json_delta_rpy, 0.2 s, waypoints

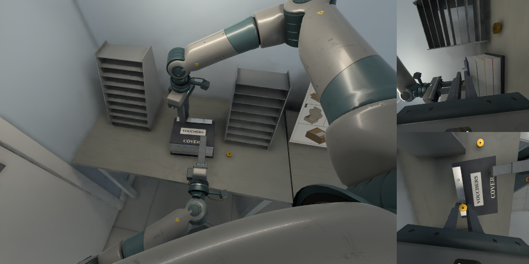R 592 -117 119, 0 0 -100, -75 66 0, 23. L 464 -157 110, 92 -40 1, 1 -1 -100, 10. Base. Camera 122 -23 714, 53 -18 -83, -31 -95 0

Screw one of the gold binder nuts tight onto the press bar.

{"right": {"position": {"x": 1.3, "y": -2.5, "z": 0.0}, "rotation": {"roll": 0.0, "pitch": 0.1, "yaw": -33.5}, "grip": 0.14}, "left": {"position": {"x": -1.0, "y": 0.3, "z": -3.6}, "rotation": {"roll": 0.3, "pitch": 0.5, "yaw": 0.0}, "grip": 0.09}, "base": {"forward": -0.1, "left": 0.0, "turn_left": 0.0}}
